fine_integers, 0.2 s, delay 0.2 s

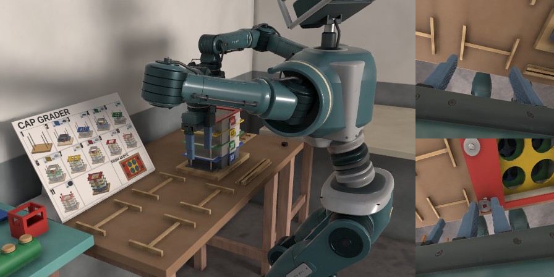R 387 7 231, 0 0 -100, 0 -100 0, 21. L 326 183 162, 0 0 -100, -1 -100 0, 84. Base. Camera -259 1159 584, 47 -82 -32, -87 -49 0
38741,693,23119,31414,-2,-10,2108,32626,18332,16184,31407,-83,-50,8378,0,0,0

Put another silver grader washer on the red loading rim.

38705,562,22967,31410,-2,-9,1618,32622,18326,16155,31408,-83,-51,8378,0,-1,0
